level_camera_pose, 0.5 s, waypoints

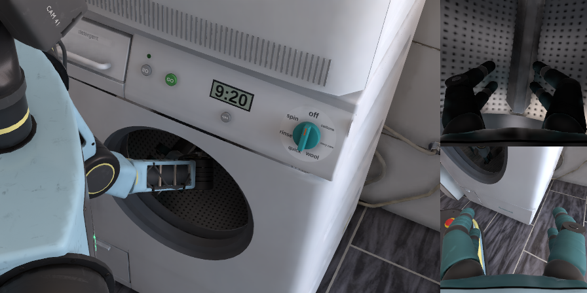R 137 992 495, -3 51 86, 100 5 0, 112, tips 19 -66 131, 19 66 131, -19 66 131, -19 -66 131. L -66 1106 1030, -35 65 67, 72 65 -25, 54, tips 19 35 131, 19 -35 131, -19 -35 131, -19 35 131. Camera 1420, 4 71 71, 100 -6 0
R534748374497551586600505500112t500500500i500500500m500500500r500500500 L484777507465565567572565475054t500500500i500500500m500500500r500500500

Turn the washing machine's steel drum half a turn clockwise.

L473760513446535576540591486054t500499500i500499500m500499500r500496500
